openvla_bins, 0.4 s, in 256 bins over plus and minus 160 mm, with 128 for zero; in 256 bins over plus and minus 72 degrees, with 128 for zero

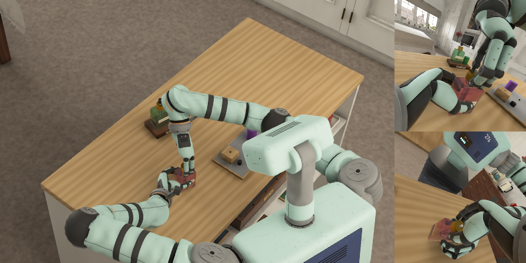R -30 101 1870, -4 67 74, 19 73 -65, 31, tips 13 18 104, 18 61 105, 4 61 105. L -39 137 1907, 74 -9 66, 56 63 -54, 35, tips 13 -15 104, 18 -62 105, 4 -63 105. Base. Camera 1544, 4 -67 -74

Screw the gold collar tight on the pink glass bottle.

128 128 128 127 138 139 64 128 132 128 128 125 128 128 124 128 128 128 128 128 128 128 63 128 128 128 128 128 128 128 128 128 128 128 128
